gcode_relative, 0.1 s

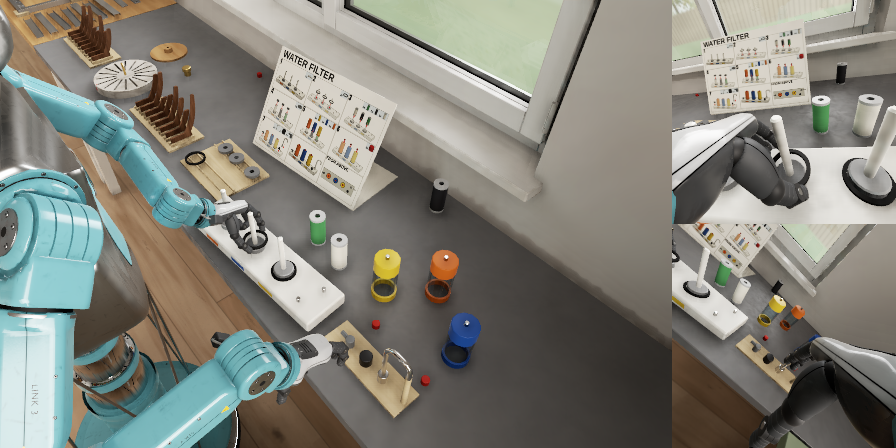R 273 -435 155, 0 0 -100, 100 0 0, 96, tips 15 -12 123, 21 106 124, 4 106 125. L 410 -37 68, 25 -44 -86, -87 -50 0, 37, tips 15 -10 125, 15 -80 125, 6 -45 64. Base. Camera 60 -762 948, 44 53 -73, 77 -64 0

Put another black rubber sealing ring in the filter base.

T2 G91 G1 X0.0 Y0.0 Z0.0 A0.0 B0.0 C0.0 S21.9
